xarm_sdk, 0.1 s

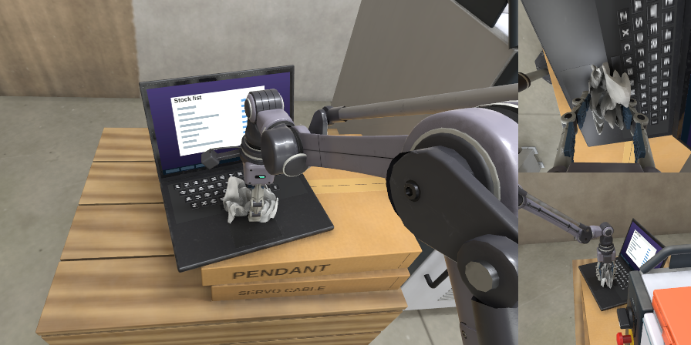R 466 -296 827, -1 0 -100, 71 -71 -1, 49. Camera 223 57 1368, 39 -57 -72, -77 -63 9
arm.set_servo_cartesian([465.7, -296.3, 827.0, -179.5, 0.3, 45.0])
arm.set_gripper_position(392)

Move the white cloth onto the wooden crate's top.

arm.set_servo_cartesian([466.6, -295.8, 828.0, -180.0, 0.2, 45.0])
arm.set_gripper_position(324)
